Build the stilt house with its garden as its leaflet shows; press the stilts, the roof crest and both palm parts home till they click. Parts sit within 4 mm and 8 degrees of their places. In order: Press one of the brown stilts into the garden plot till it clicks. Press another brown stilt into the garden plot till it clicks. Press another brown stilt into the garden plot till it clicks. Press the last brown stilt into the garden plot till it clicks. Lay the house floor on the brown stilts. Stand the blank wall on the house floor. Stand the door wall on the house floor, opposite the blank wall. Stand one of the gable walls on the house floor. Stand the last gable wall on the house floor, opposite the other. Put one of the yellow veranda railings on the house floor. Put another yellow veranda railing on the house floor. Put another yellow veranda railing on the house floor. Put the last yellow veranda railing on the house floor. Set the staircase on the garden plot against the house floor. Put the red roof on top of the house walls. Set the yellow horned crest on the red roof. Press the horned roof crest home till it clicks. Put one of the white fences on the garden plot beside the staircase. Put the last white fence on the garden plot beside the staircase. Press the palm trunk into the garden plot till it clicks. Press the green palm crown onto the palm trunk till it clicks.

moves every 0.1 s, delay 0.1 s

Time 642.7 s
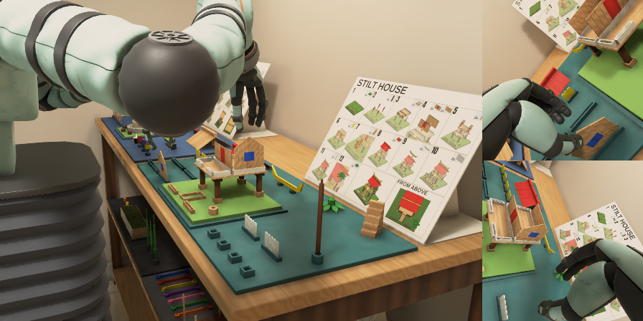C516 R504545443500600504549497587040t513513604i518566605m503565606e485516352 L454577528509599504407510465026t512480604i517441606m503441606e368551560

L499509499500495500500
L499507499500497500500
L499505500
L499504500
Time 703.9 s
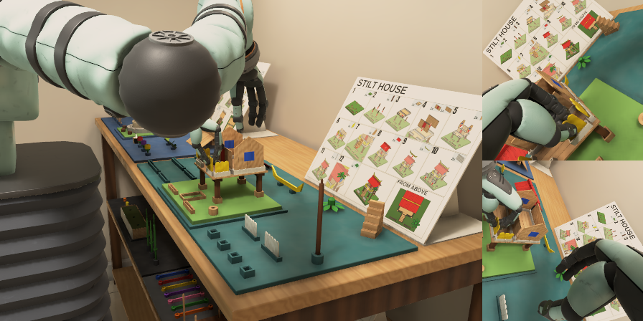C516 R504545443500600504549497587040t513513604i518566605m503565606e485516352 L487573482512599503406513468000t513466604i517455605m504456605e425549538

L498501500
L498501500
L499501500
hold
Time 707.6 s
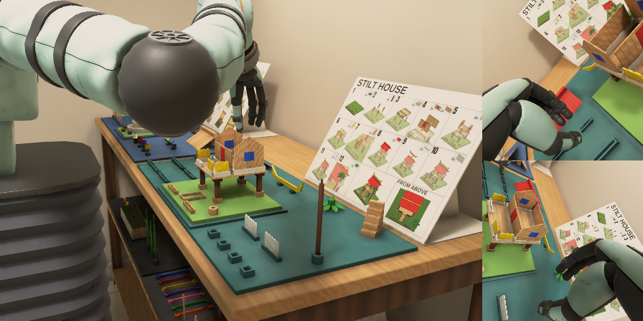C516 R504545443500600504549497587040t513513604i518566605m503565606e485516352 L471567530511599502407511466019t513476604i517445605m503445606e390535571

L502508538500498501500
L501508537500498501500e485485508
L501508537500498501500
L501508537500498501500
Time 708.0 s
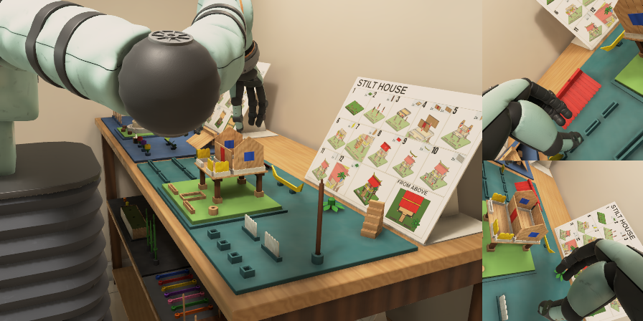C516 R504545443500600504549497587040t513513604i518566605m503565606e485516352 L472572547509600502407509464019t513477604i517445605m503445606e381528575

L501508536500498501500
L501508533500498501500
L501507531
L501508528500499501500
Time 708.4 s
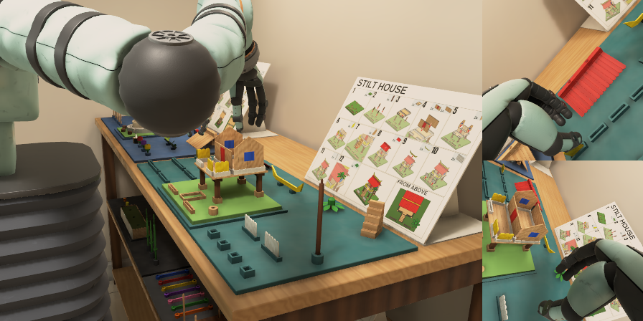C516 R504545443500600504549497587040t513513604i518566605m503565606e485516352 L473576564507600502408507461019t513477604i517445605m503445606e376523577

L500510523500498501500
L500513518
L500517513501499501500
L499518508
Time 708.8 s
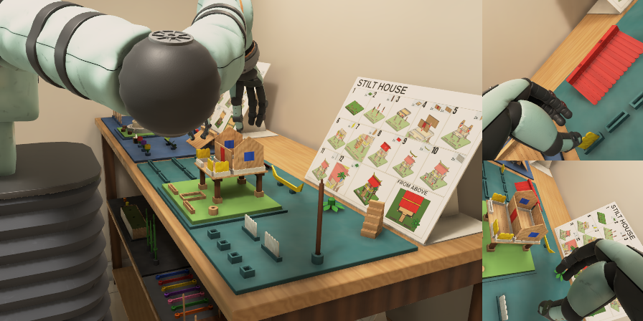C516 R504545443500600504549497587040t513513604i518566605m503565606e485516352 L473583573505600502409505459019t513477604i517445605m503445606e376525577

L499518503
L499516500
L499513500
L499510499
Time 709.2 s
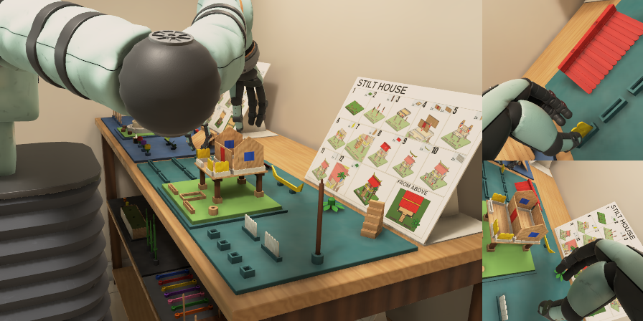C516 R504545443500600504549497587040t513513604i518566605m503565606e485516352 L473590574504600502409505459019t513477604i517445605m503445606e377528575

L499507499
L499503499
hold
L499499500
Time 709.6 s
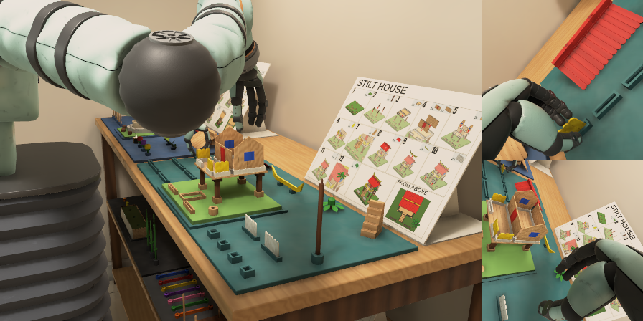C516 R504545443500600504549497587040t513513604i518566605m503565606e485516352 L473593574504600503409505459019t513477604i517445605m503445606e377530574

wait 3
L500498499
L500498498
hold
hold
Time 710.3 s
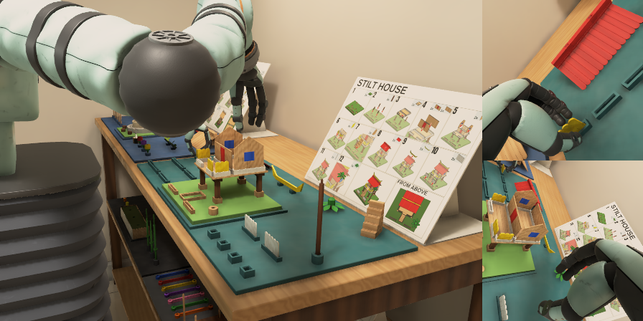C516 R504545443500600504549497587040t513513604i518566605m503565606e485516352 L473593574504600503409505459019t513477604i517445605m503445606e377531574

hold
L499499499t500498500i500501500m500501500
L500499498t501494499i500504499m500503499
Lt500497500i500504500m500503500
Lt500497500i500502500m500502500
Lt500501500
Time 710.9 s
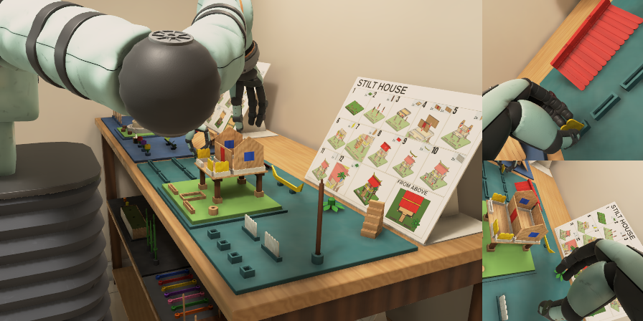C516 R504545443500600504549497587040t513513604i518566605m503565606e485516352 L473593573504600503409505459012t513473604i517448605m504448605e377531574

Lt500499500i500501500m500501500
Lt500494499i500504499m500503499
Lt500497500i500504500m500505500
Lt500497500i500504500m500505500
Lt500498501i500503501m500504501
Li500504500m500505500
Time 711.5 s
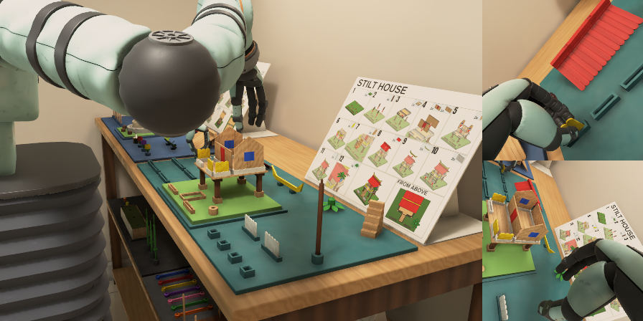C516 R504545443500600504549497587040t513513604i518566605m503565606e485516352 L473593573504600503409505459005t513469604i517452605m504452605e377531574

Lt500497500i500505500m500505500
Lt500495500
Lt500497499i500502499m500501499
Lt500493497i500503498m500502498
